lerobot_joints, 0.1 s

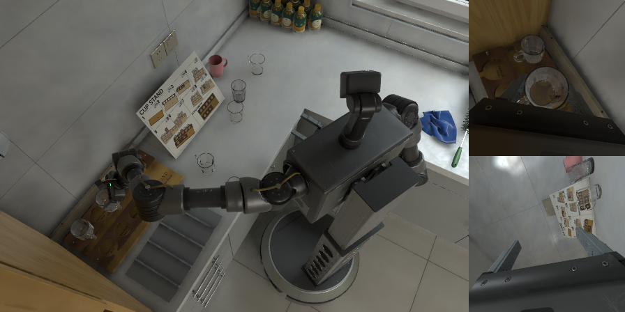R joints -27 19 -45 136 22 1 -93, 342 -83 196, 90 39 20, 12 21 -97, 110. L joints 101 65 -122 75 -66 -34 -5, 521 751 168, 18 68 -71, 97 -25 0, 76. Torso joints 763. Base. Camera -258 568 1468, 43 -23 -87, -55 -83 -5
{"right_j1.pos": -26.8, "right_j2.pos": 19.1, "right_j3.pos": -44.6, "right_j4.pos": 136.3, "right_j5.pos": 22.2, "right_j6.pos": 0.6, "right_j7.pos": -93.0, "right_grip.pos": 100, "left_j1.pos": 100.5, "left_j2.pos": 65.0, "left_j3.pos": -121.6, "left_j4.pos": 74.7, "left_j5.pos": -65.8, "left_j6.pos": -34.4, "left_j7.pos": -5.4, "left_grip.pos": 69, "t1.pos": 763.4, "forward.pos": 0.0, "left.pos": 0.0, "turn_left.pos": 0.0}

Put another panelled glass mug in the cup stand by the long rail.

{"right_j1.pos": -26.8, "right_j2.pos": 19.1, "right_j3.pos": -44.6, "right_j4.pos": 136.5, "right_j5.pos": 22.3, "right_j6.pos": 0.5, "right_j7.pos": -93.1, "right_grip.pos": 100, "left_j1.pos": 98.9, "left_j2.pos": 63.2, "left_j3.pos": -124.4, "left_j4.pos": 62.3, "left_j5.pos": -56.5, "left_j6.pos": -27.9, "left_j7.pos": -15.3, "left_grip.pos": 60, "t1.pos": 762.3, "forward.pos": 0.0, "left.pos": 0.0, "turn_left.pos": 0.0}
